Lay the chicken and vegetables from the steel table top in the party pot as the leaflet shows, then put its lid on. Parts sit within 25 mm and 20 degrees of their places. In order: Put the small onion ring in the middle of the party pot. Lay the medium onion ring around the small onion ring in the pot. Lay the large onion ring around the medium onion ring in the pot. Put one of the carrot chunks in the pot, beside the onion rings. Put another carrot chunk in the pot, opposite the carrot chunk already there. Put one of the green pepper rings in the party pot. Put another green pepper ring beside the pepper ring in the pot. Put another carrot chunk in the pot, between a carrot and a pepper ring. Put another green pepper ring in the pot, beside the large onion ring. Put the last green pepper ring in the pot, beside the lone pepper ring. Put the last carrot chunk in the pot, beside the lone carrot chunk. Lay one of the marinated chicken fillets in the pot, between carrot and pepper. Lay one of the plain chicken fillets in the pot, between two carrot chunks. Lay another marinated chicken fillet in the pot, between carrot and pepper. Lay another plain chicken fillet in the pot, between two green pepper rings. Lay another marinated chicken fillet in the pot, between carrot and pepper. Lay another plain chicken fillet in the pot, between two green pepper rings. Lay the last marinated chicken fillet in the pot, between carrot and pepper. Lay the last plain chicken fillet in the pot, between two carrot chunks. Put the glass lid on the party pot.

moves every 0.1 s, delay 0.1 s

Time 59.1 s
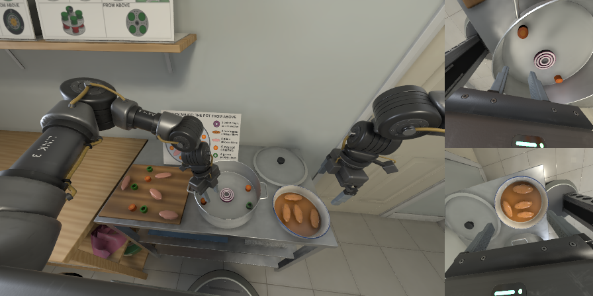C544 R588612318500600500488500401110e634523283 L486636323519597486561500579042e419544335

L447491495499507500500e452488484
L446496497500507501500
L445502498500507501500
L446506498499507500500
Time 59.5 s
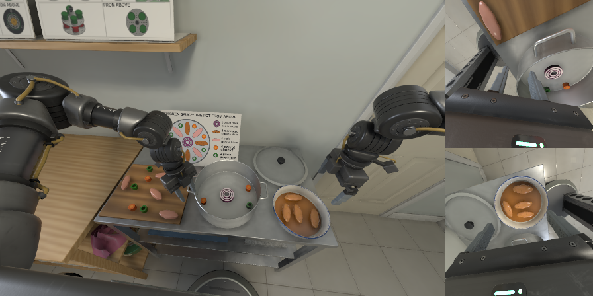C544 R588611318500600500488500401110e634523283 L463633322517597484569500572042e398539329

L448510497499507500500
L449513496500507500500e461505476
L451516496500506501500e468506478
L452517497500506501500e469508477
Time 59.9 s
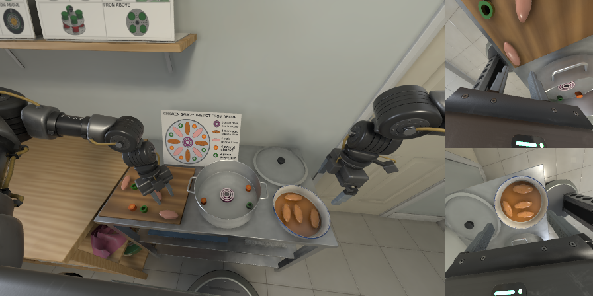C544 R588612318500600500488500401110e634523283 L441638320516597481576500565042e379542319

L452518498500506500500e470511475
L454518499500505500500e473515475
L461519499501504501500e478517479
L469519499501503501500
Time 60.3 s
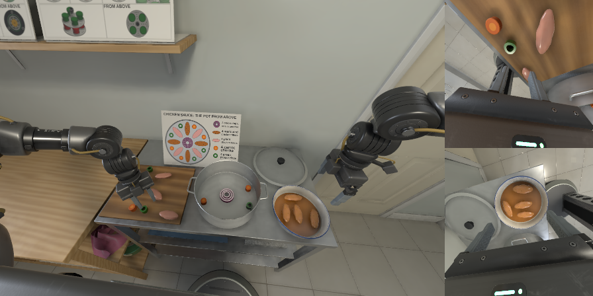C544 R588612318500600500488500401110e634523284 L420646320514597480581500558042e366547308

L481516500500502500500
L490514500
L496508500
hold
